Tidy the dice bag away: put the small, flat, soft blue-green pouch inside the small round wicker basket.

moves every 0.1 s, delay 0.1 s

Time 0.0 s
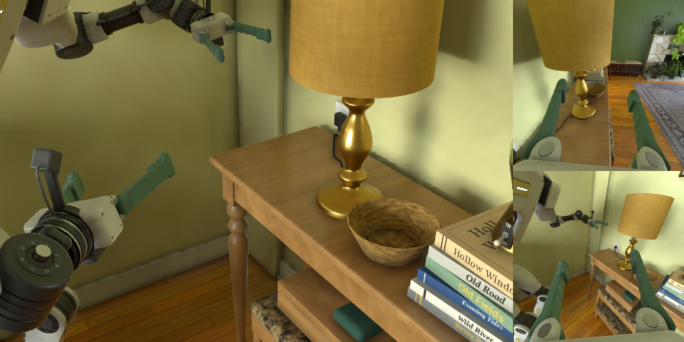C528 R455597433517507598595471486124e361585345 L495606600560507420420515441124e374616657

hold
R500502500 L500502500
R500505500e500506500 L500506500e498500503
R500510500e500512500 L500511500e497502505
R500515500e501516500 L500514500e497506505
R500519500e501519499 L500518500e497510504
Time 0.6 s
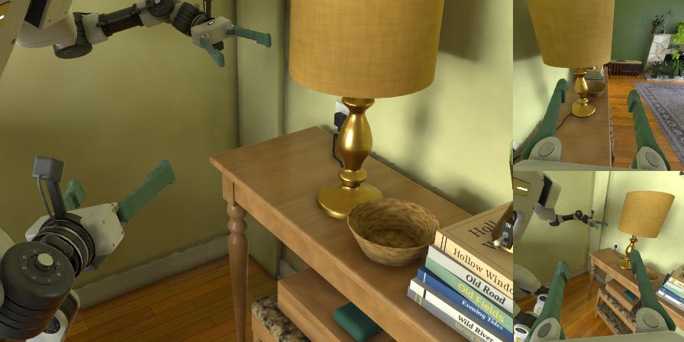C528 R455601433517507598595471486124e362588345 L495609600560507420420515442124e373616658

R500522500e501522499 L500522500e497513503
R500525500e501523500 L500525500500500500500e497515502
R500526500500500501500e501522500 L500526500e497515501
R500523500e501520500 L500523500e498515501
R500519500e500518499 L500519500e499514501
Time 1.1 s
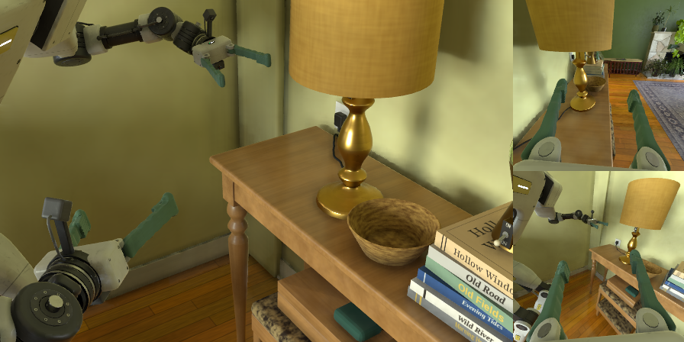C528 R455615433517507598595472486124e362601344 L495623600560507420420515442124e371624660

R500519500e500518499 L500519500e499514501
R501518500e501519499 L500519500e499514501
R501518500e501519499 L500518500e499515501
R500520500e500519499 L500519500e499516501
R500522500e500521499 L500522500e499516501
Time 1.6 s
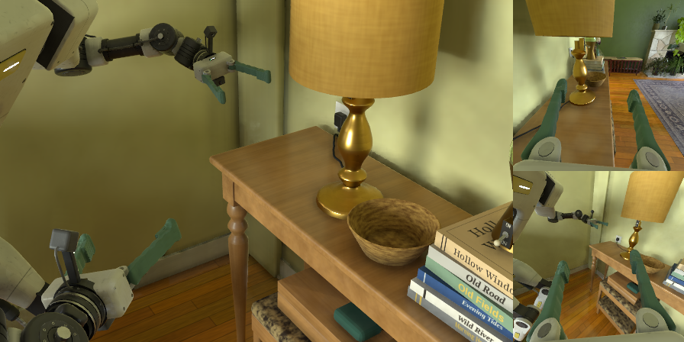C528 R456625433517507598595472486124e362609344 L495633600560507420420515442124e371631661

R500521500e500521499 L500521500e500517501
R500520500e500521499 L501521500e500518500
R500521500e500521499 L501521500e500517500
R500521500e500520499 L500520500e499516500
R500519500e500519498 L500518500e499516500
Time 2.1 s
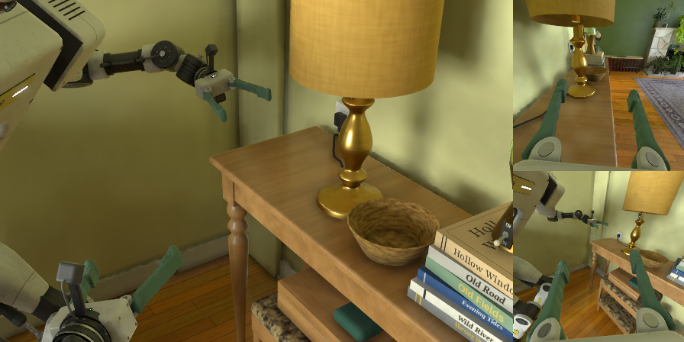C528 R456637433517507598595472486124e362621343 L495645600560507420420515442124e371640661

R500519500e500519498 L500519500e499517500
R500520500e501521498 L500521500e500518500
R501521500e501522498 L500521500e499518500
R501522500e501523498 L500522500e499519499
R500521500e500522498 L500521500e500519499
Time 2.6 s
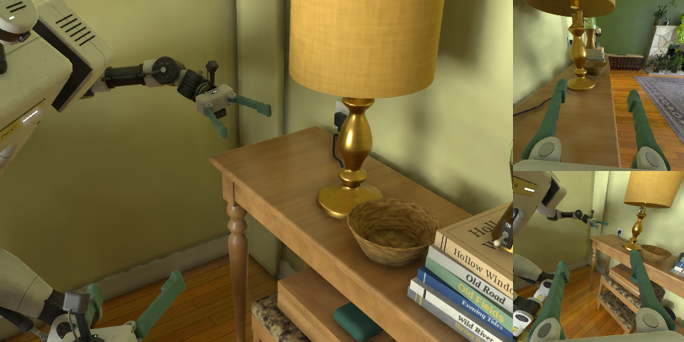C528 R456648433517507598595472486124e363632342 L495656600560507420420515442124e370649661

R499520500e500521498 L500520500e500518499
R500519500e500520498 L500519500e499517499
R500517500e500519498 L500517500e499517499
R499514500500500499500e499518498 L500514500e499516500
R499510500e499516497 L500510500e499514500
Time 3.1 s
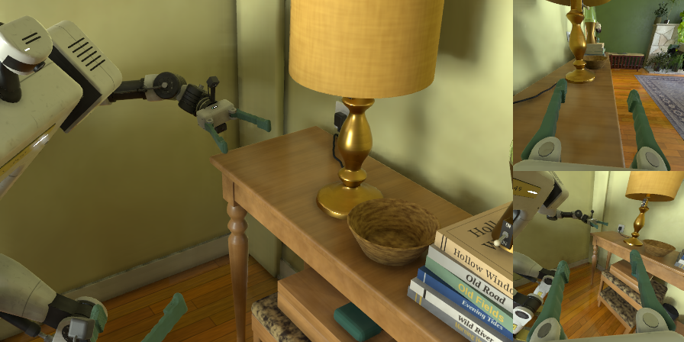C528 R456658433517507598595471486124e363644341 L495666600560507420420515441124e370659660

R499506500e500511499 L499505500e499508500
R500501500e500504500 Le499501500
hold
hold
hold
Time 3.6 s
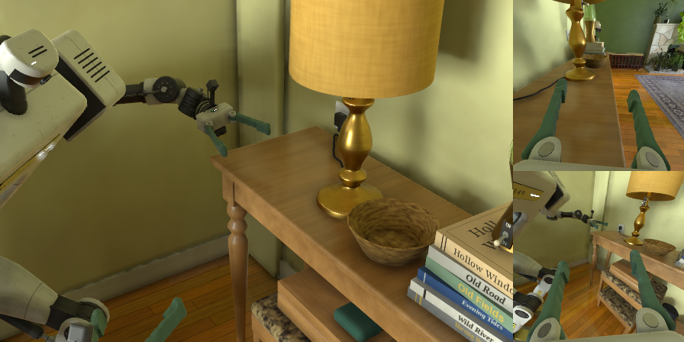C528 R455660433517507598595471486124e362648341 L495668600560507420420515442124e370663661

hold
R502503502500500501500
R506506505499500502500
R512511510497501504500
R518517515495502506500
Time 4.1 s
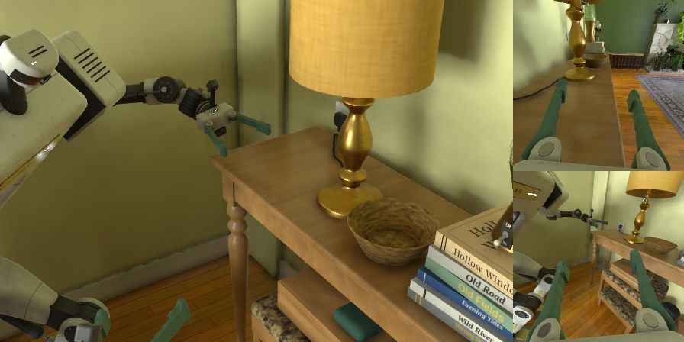C528 R457662435517509598595473486124e364649341 L495668600560507420420515442124e370663661

R524522520493503509500
R529527523492503510500
R532530526491504511500
R534531527491506510500
R534530527492509509500
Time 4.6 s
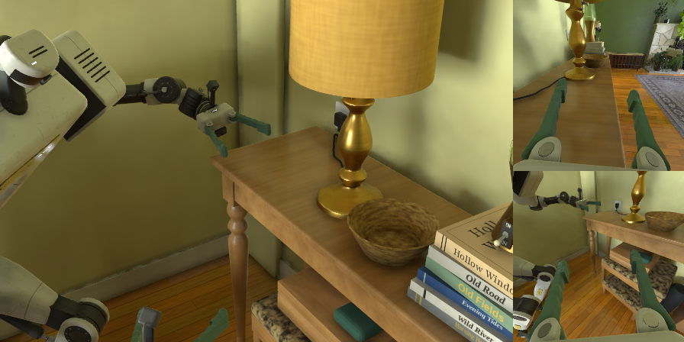C528 R472675447519524595598488483124e382659347 L495668600560507420420515442124e370663661

R534530527494511507500
R535531527496513505500 L500500500
R536531527497516503500
R536530527497518502500
R535529526497519501500
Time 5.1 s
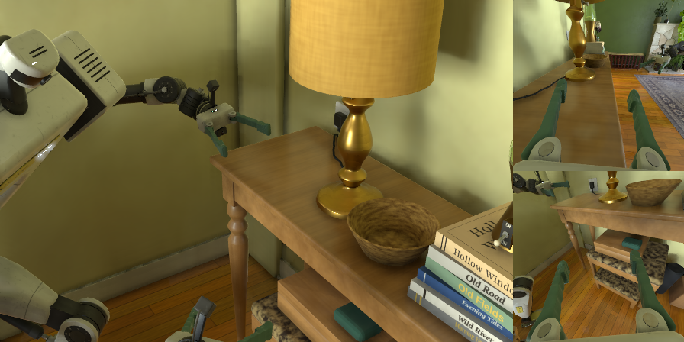C528 R492692462537535586592497462124e397670358 L495668600560507420420515442124e370663661

R535530526498519501500
R535531526498519501500
R535531526497518503500
R536530525497518504500
R535531526496517505500
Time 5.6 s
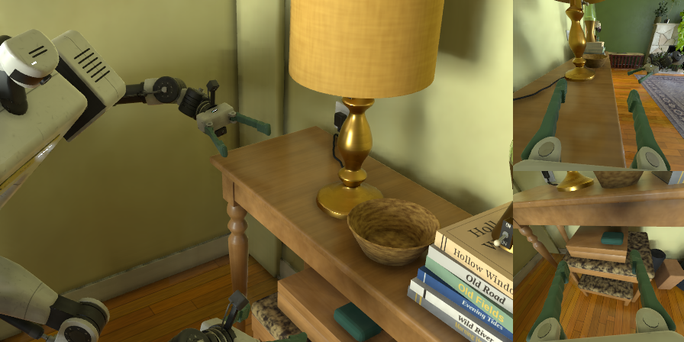C528 R511708476560541569576498435124e405684374 L495668600560507420420515442124e370663661

R535531526496516505500
R536528526498514504500
R535527525499512502500
R534523523501510499500
R532520521502507497500
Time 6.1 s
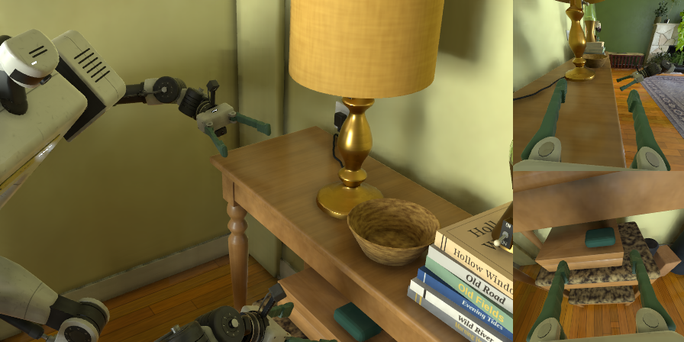C528 R531724491572548551558500419124e417693398 L495668600560507420420515442124e370663661

R529516518503504496500
R524512514503503495500
R517507508503502495500
R510504504
R505502501501501498500
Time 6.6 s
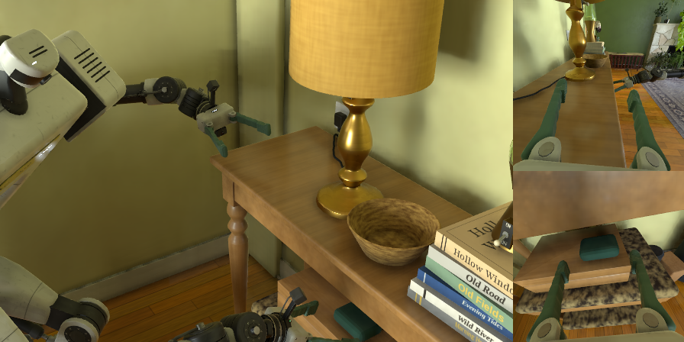C528 R544731499577540550554500416124e423694414 L495668600560507420420515442124e370663661

hold
hold
hold
R503500501500500501500
R506500502
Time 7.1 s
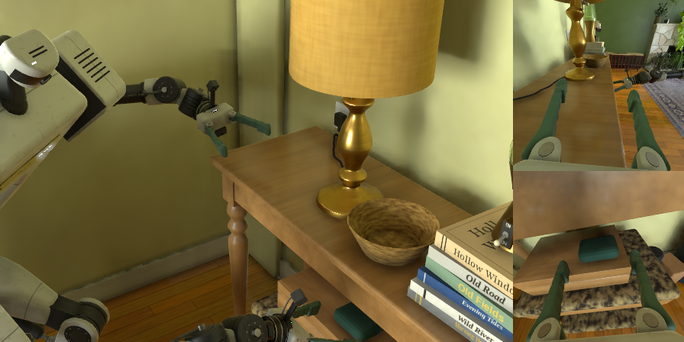C528 R545731500578539549553500416124e423694415 L495668600560507420420515442124e370663661

R510500505499500501500
R514502507498500502500
R519501511499500502500
R522502513499501502500
R520503513
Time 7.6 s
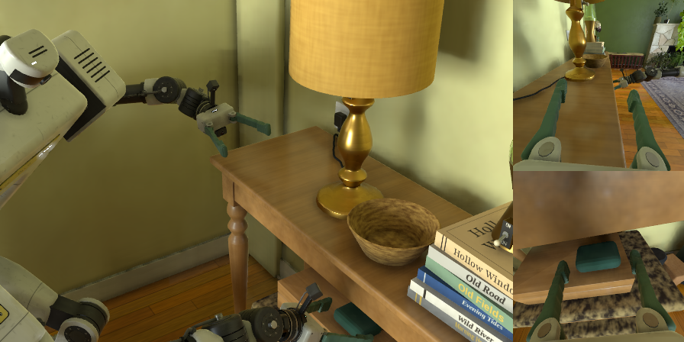C528 R554732504577542548553500415124e431688424 L495668600560507420420515442124e370663661

R516503510500500500460
R511502506500500500460
R507500504500500500460
R503500502
R500500501500500500460
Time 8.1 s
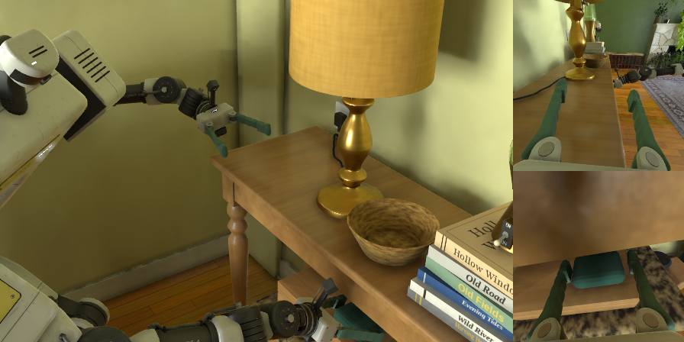C528 R559732508576542549553500415101e435684432 L495668600560507420420515442124e370663661

R500500500500500500468
hold
R500501500
hold
hold
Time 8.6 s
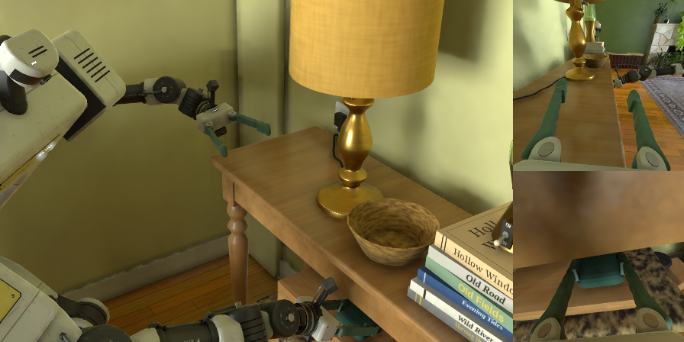C528 R559732508577542549553500416072e435684432 L495668600560507420420515442124e370663661

R497499498
R494495496
R487492491
R480489486499499501500
R471487481
